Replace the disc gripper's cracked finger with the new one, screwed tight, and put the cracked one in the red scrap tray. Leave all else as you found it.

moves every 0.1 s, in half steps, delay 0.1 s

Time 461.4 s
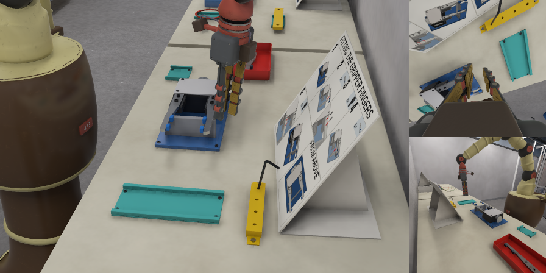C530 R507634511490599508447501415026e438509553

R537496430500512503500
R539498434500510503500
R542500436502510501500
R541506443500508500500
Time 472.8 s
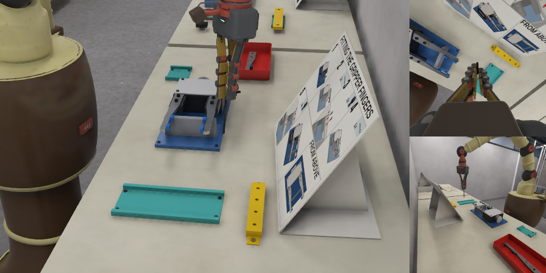C530 R509621506494600498549501413004e433503556

R476496535500462497500
R476496535501462498500
R478496536503464500500
R478496539503464500500
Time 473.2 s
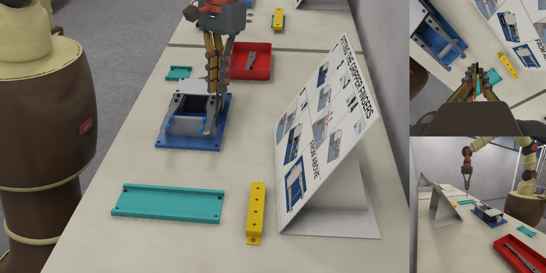C530 R504621514497600497572500430004e428499561

R477496541502462501500
R477496543502462501500
R479496545502464501500
R479496548503464500500
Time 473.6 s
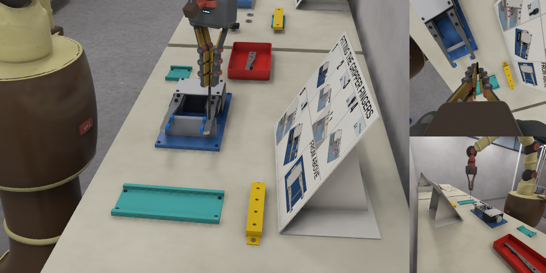C530 R500621523497600497588501453004e423495566

R479496548503462500500
R478496546501462498500
R476496545502462501500
R479496545502462501500
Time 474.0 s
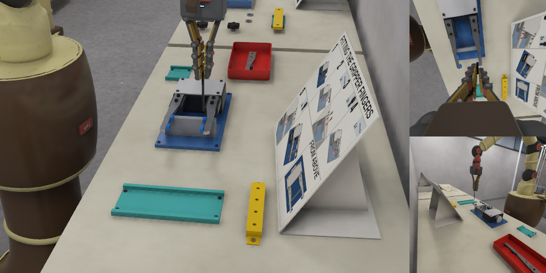C530 R495621533498600497598501479004e419492571

R480498546502464501500
R480498546503464500500
R481498549503462500500
R480496546503462500500
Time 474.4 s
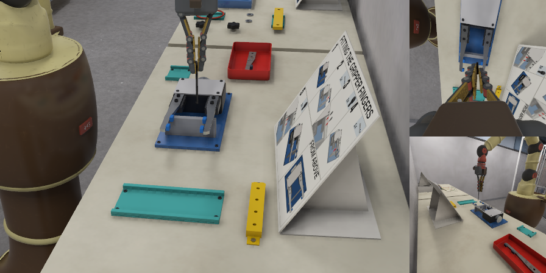C530 R492621543499600497600501507004e414490575

R482498544503462500500
R480498543503464500500
R480498543502464501500
R479496542502462501500
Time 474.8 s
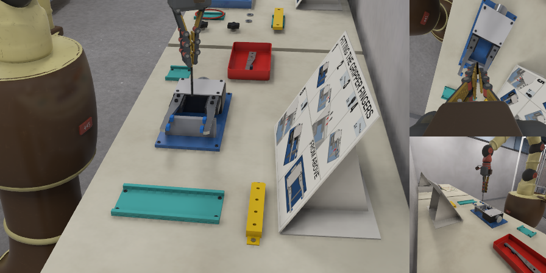C530 R489621552499600498595501532004e410488580

R477496541503462500500
R476496535503464500500
R479496532502466501500
R482502529500470500500
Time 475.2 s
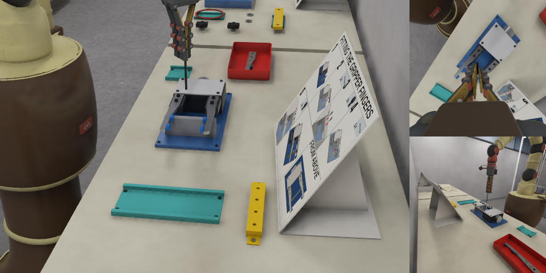C530 R484621562500600498581501559004e405486583

R484506526500472500500
R484508523500474500500
R485508519500478500500
R486510517501480498500
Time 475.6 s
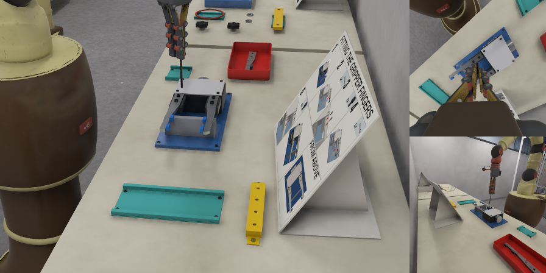C530 R481623567500600498567502575004e403486585

R486510514501482498500
R488508511500484500500
R491506508500488500500
R492504506500490500500
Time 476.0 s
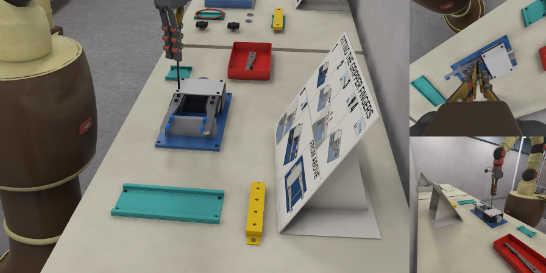C530 R479625570500600498557502582004e402486586

R492502506500492500500
R493502502
R496506499
R498506499
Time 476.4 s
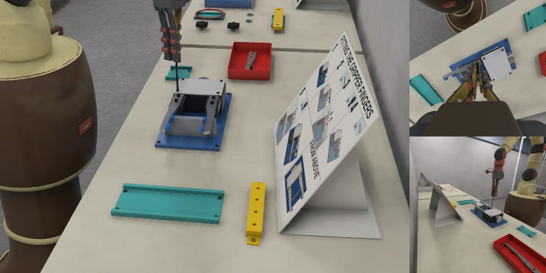C530 R478627571500600498553502585004e402486587

R498506499
R498504499
R498504499
R497502500
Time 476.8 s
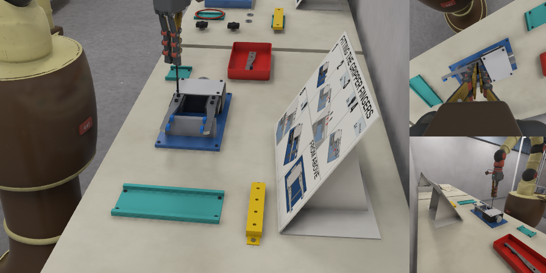C530 R478629571500600498553502585004e404487586

R496500499
hold
hold
hold
hold
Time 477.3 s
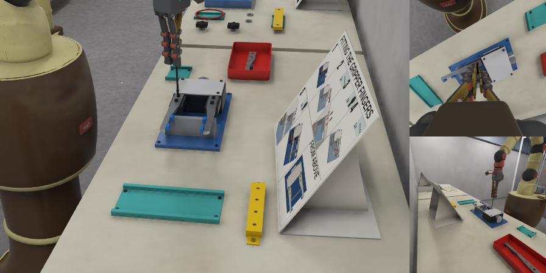C530 R478629571500600498553502585004e404487586

hold
hold
hold
R495498496
R497498495
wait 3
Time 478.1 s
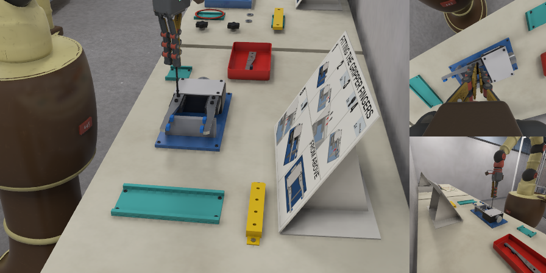C530 R478629571500600498553502585004e404487586

hold
R498498499
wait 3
R498498499
hold
R498498496
hold
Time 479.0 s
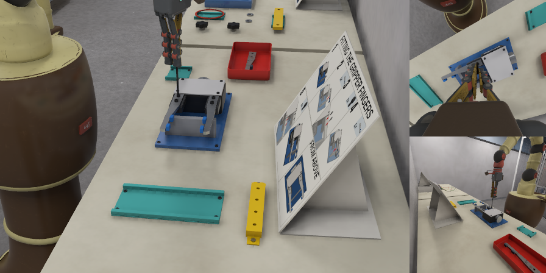C530 R478629571500600498553502585004e405487586

hold
hold
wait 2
R497498500
R497502500
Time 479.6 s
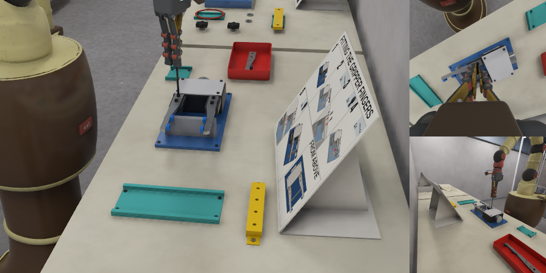C530 R478629571500600498553502585004e405487586

R497504500
hold
R498504499500504500500
R498504499500512500500
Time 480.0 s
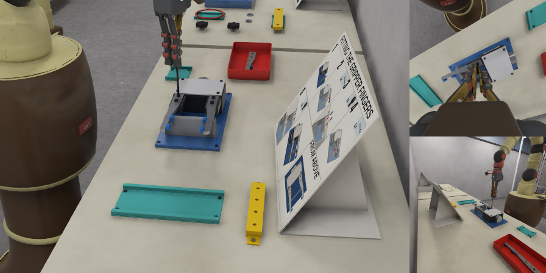C530 R478630571500600498553502585004e405487586

R498504499500518500500
R498502499500520500500
R499502502498520499500
R499502502498522499500
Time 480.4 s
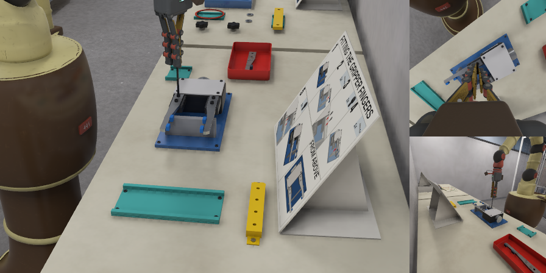C530 R479630571499600498564502577004e405487586

R497502500500522497500
R497502497501520498500
R498502499500520500500
R498502499500520500500
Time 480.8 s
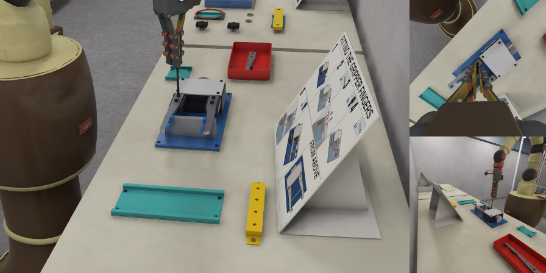C530 R479630571500600498575501566004e405487586

R497502500498520499500
R497502500498522499500
R498502499500522500500
R498502499500520500500
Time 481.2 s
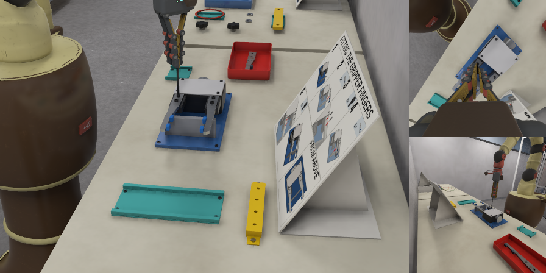C530 R479630571500600497583502556004e405487586

R498502499500520500500
R497502500498522499500
R497502500498522499500
R498502499500520500500
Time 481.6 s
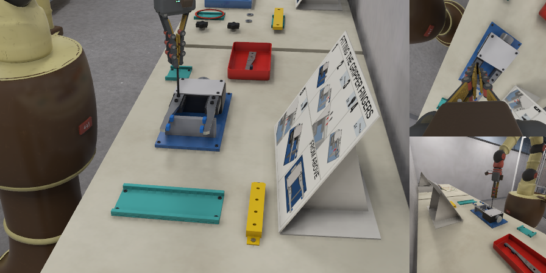C530 R479630571499600498591502542004e406487586

R498502499500520500500
R497502497501520498500
R496502499500520497500
R497502500498522499500
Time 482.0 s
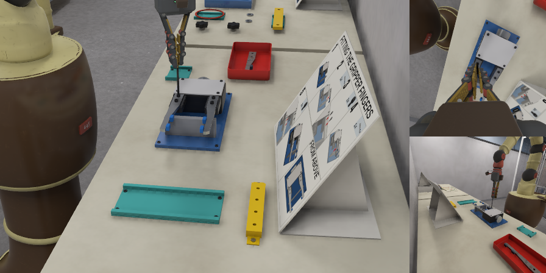C530 R479630571499600498596501527004e406487586

R498502499500522500500
R498502499500520500500
R498504499500520500500
R498502499500522500500
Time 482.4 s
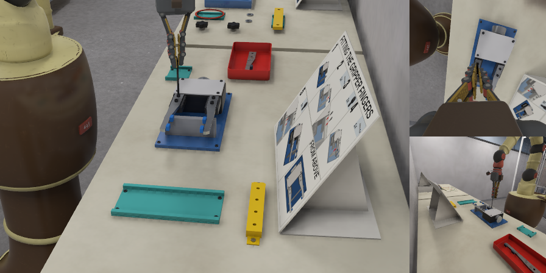C530 R479630571499600498599501512004e406487586

R498502499500522500500
R498502499500520500500
R498502499500520500500
R498502499500520500500
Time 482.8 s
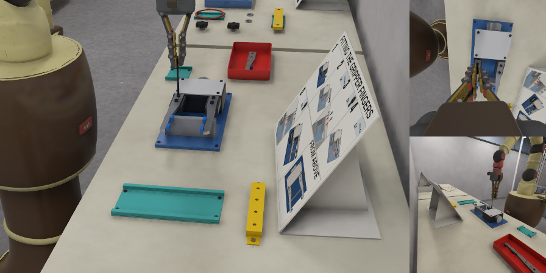C530 R480630571499600498600501496004e406488586

R497504500498520499500
R497502500498522499500
R497502497501522498500
R497502497501520498500
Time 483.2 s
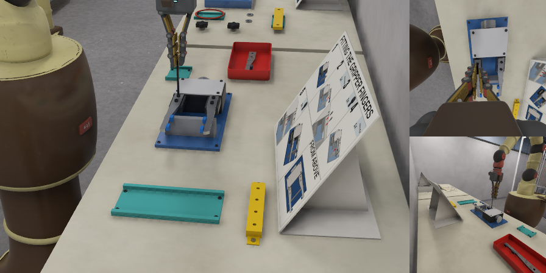C530 R480630571499600497598501481004e407488586

R497504500500516500500
hold
R497502500
hold
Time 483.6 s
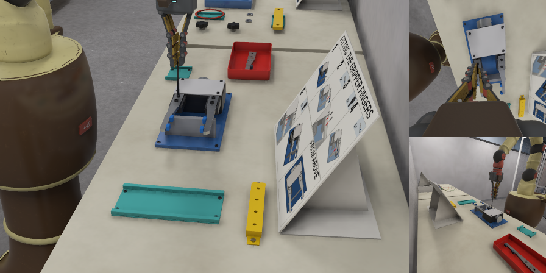C530 R480630571499600497596501472004e407488586

hold
hold
R496504499501506498500
R496504499501514498500
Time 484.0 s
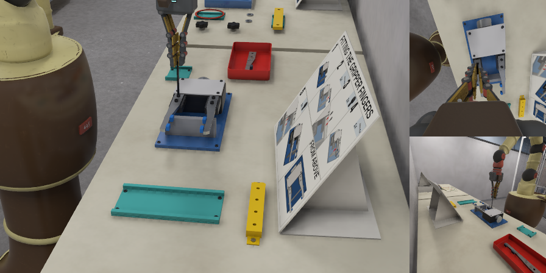C530 R480630571499600497596501472004e407488586

R497504497501520498500
R500502497502522501500
R500502497502522501500
R498504499500522500500
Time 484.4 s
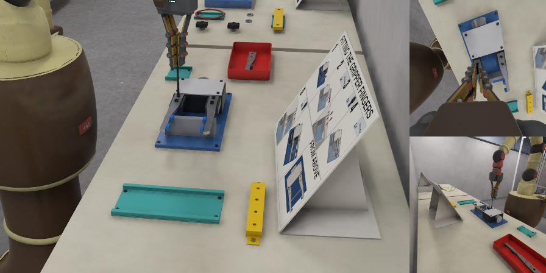C530 R480630571499600498592501460004e407488586

R496504499500522497500
R494502501500522497500
R497502500500522500500
R497502500500522500500
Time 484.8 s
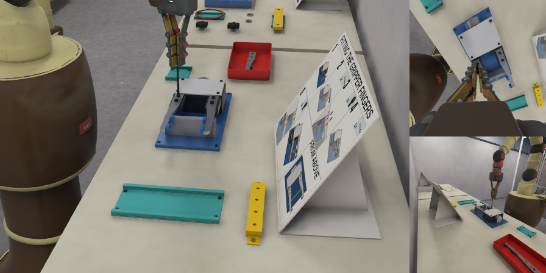C530 R480630571499600498583500444004e407488586

R498504499500520500500
R497504497501522498500
R498502499501522498500
R498502499501522498500
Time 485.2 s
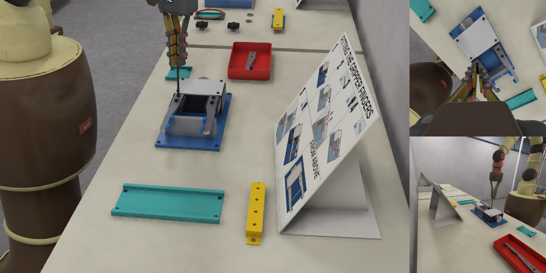C530 R481630571498600498573500432004e407488586

R497504497501522498500
R497504497501522498500
R498502499500522500500
R498502499500522500500
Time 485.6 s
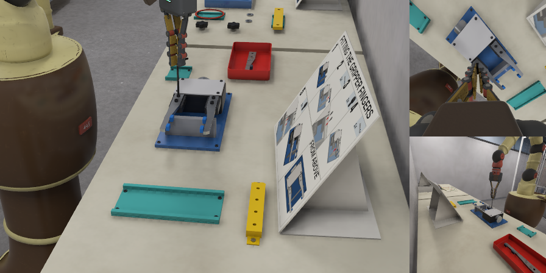C530 R481630571499600499563500422004e407488585

R497502497501522498500
R498504499501522498500
R498502499500520500500
R498502499500520500500
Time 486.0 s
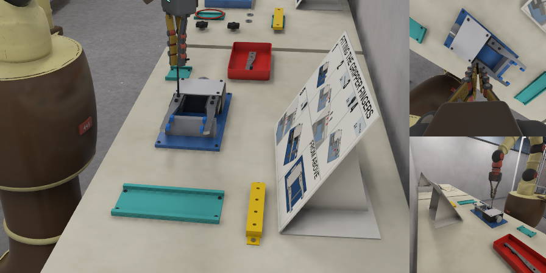C530 R481630570498600499548500412004e408488585

R497502500500522497500
R497502500500522497500
R497502497501522498500
R497502497501522498500
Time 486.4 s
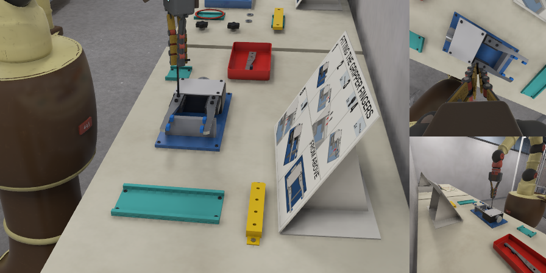C530 R481630570498600498534499406004e408488585

R497502497501522498500
R498502499500522500500
R498502499500522500500
R496502499500522497500
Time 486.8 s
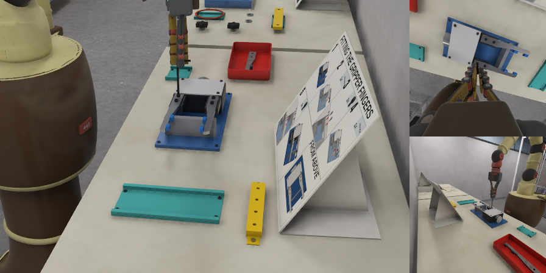C530 R481630570498600499518499402004e408488585

R496502499500522497500
R497502497501522498500
R498502499500522500500
R500502497500522500500
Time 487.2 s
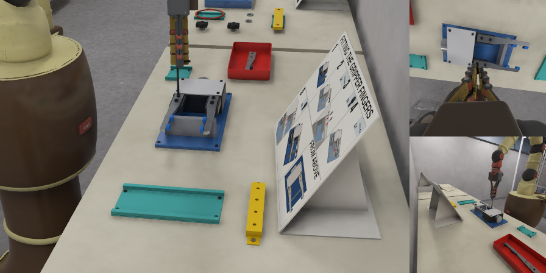C530 R481630570498600499504499400004e408488585

R497504497501522498500
R497502497500522497500
R497502497500520497500
R498502499500520500500
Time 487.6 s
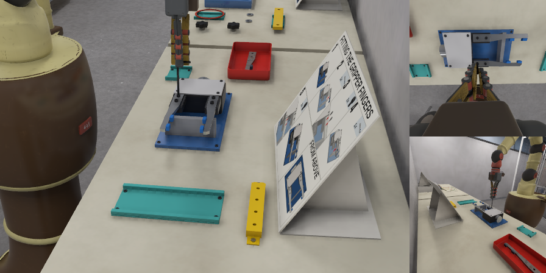C530 R481630570498600499486499401004e408488585

R500502497500522500500
R497502497500522497500
R495502496500522497500
R494502498500522497500
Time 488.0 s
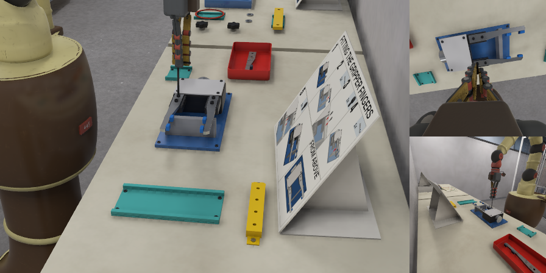C530 R481630570498600500471499404004e408488585

R497502497500522500500
R497502497500522500500
R497498497500522500500
R496500499498522499500
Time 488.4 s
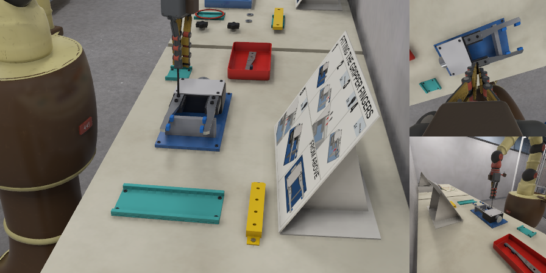C530 R481630569499600500456499410004e408488585

R496500499498522499500
R497502497500520500500
R497502497500520500500
R497502497500522500500
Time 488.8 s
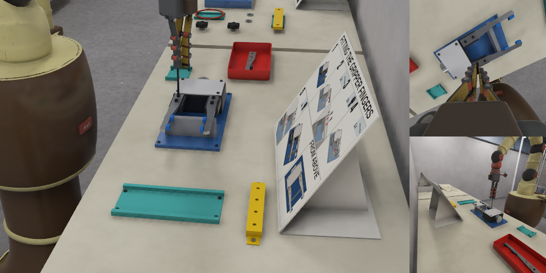C530 R481630569499600500442499418004e408488585

R495502496501522498500
R495504496501522498500
R497502497500518500500
R496502499498514499500
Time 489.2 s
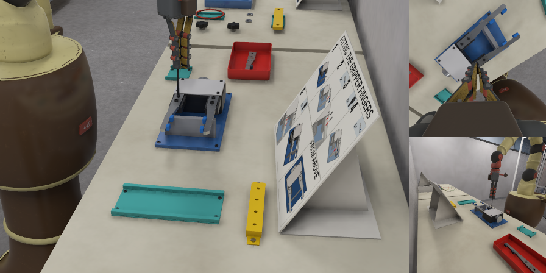C530 R481630569499600500432500427004e408488584

R497502500498510499500
R498502499500508500500
R498502499500506500500
R498498499500498500500
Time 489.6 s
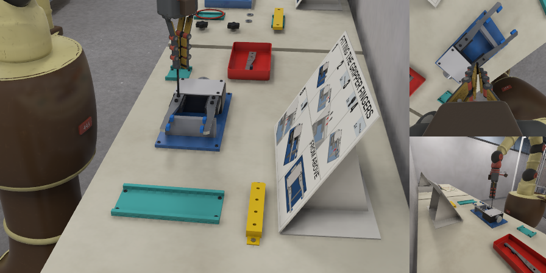C530 R481630569499600500426499433004e408488585

hold
hold
hold
hold
R496498499500502497500
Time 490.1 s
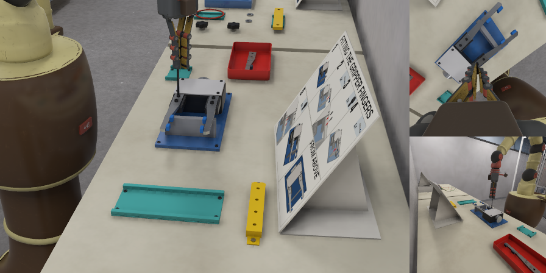C530 R481630569499600500427499432004e408488585

R496500499500506497500
R498500499500508500500
R497502497500508500500
R498502499500510500500
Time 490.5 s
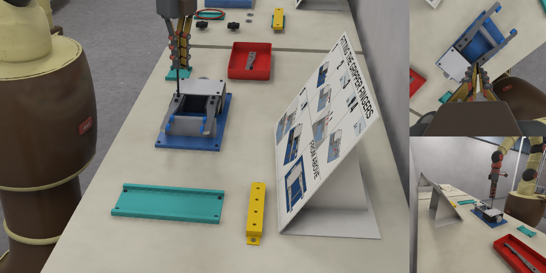C530 R481630569499600500424499434004e408488585

R498502499500510500500
R498502499500508500500
hold
hold
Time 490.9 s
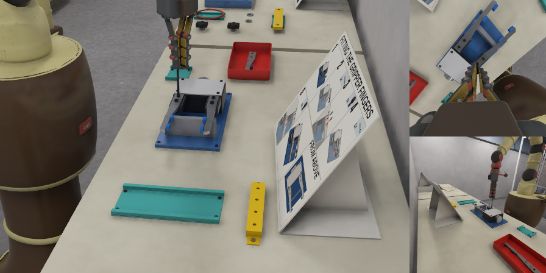C530 R481630569499600500421499439004e408488585

hold
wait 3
R497502497501506498500
R496502499500510497500
R496502499498512499500
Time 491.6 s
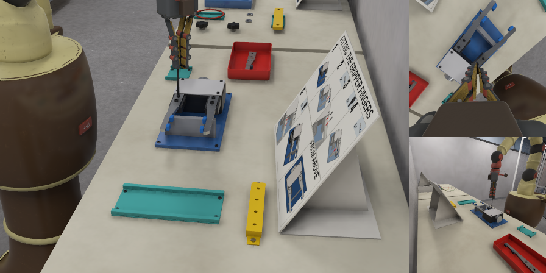C530 R481630569499600500420499440004e408488584

R497502497500510500500
R498502499500510500500
R498502499500508500500
hold
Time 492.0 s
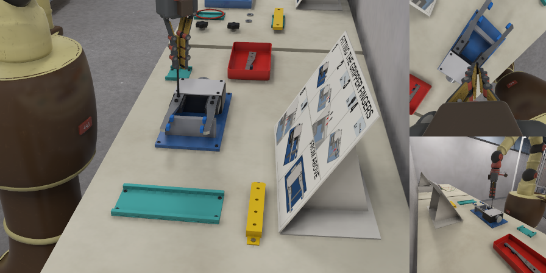C530 R480630569499600500416499446004e408488584

hold
hold
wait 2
R498502499500504500500
R498502499500508500500
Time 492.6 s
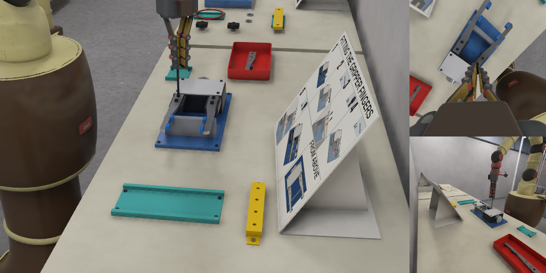C530 R480630569499600500415499447004e408488585

R496502499500510497500
R496502499500510497500
R498502499500510500500
R498502499500510500500
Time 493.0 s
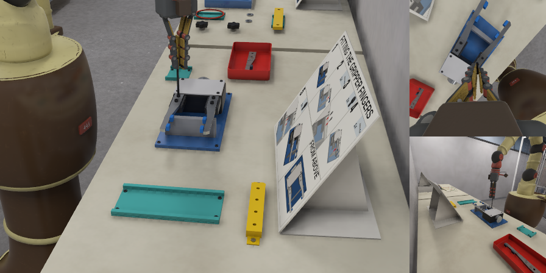C530 R480630569500600500412500452004e407488585

R498502499500508500500
hold
R497502497501504498500
hold
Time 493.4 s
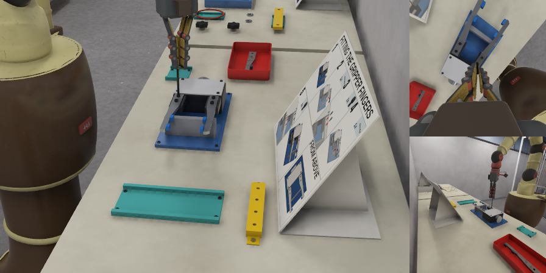C530 R480630569499600500410499456004e408488585

hold
hold
hold
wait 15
R498502499500506500500
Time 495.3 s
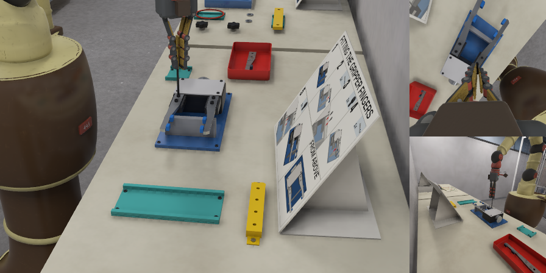C530 R480630568500600500410500456004e407488584

R498502499500510500500
R497502500498512499500
R497502500498514499500
R498502499500514500500
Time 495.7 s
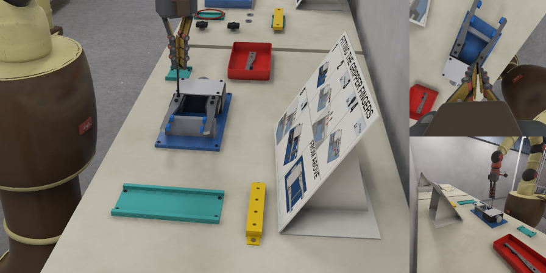C530 R480630569500600499408499462004e407488584

R497502497501512498500
hold
hold
hold
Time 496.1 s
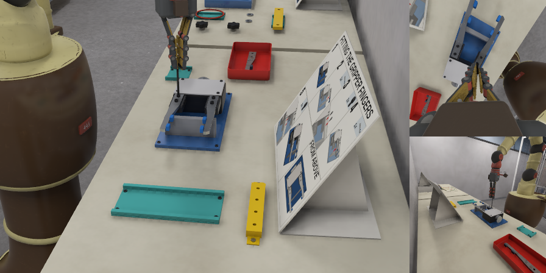C530 R480630568500600500406500467004e407488584

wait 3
R498502499500508500500
R498502499500512500500
R498504499500512500500
R497502497501512498500
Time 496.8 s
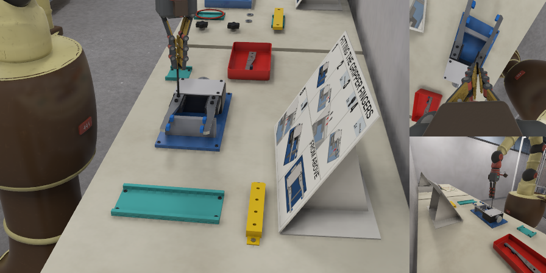C530 R480630568499600500404499470004e407488584

R496502499500514497500
R497502500498512499500
R498502499500508500500
hold
